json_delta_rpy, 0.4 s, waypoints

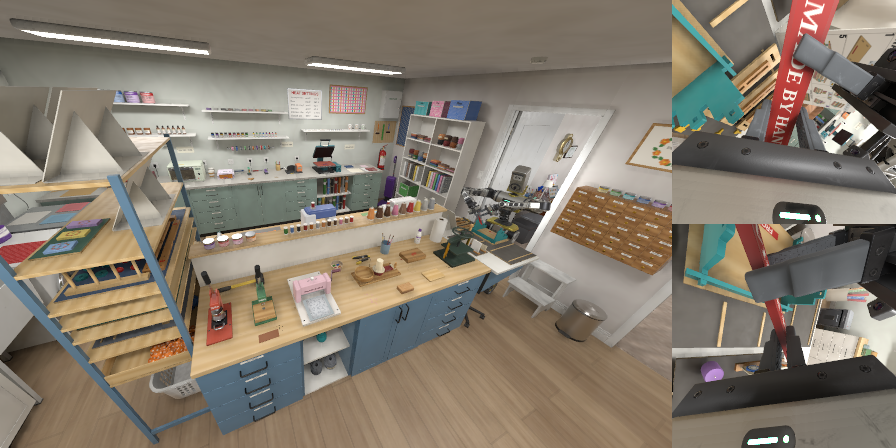R 500 -51 226, -30 64 -71, -30 64 71, 8. L 438 -88 236, 31 -63 -71, 51 -52 68, 35. Base. Camera 2803 784 1199, -50 -71 -49, -84 55 5

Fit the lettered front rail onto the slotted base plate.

{"right": {"position": {"x": 0.1, "y": -0.1, "z": 0.3}, "grip": 0.00}, "left": {"position": {"x": 0.0, "y": 0.0, "z": 0.1}, "grip": 0.56}}
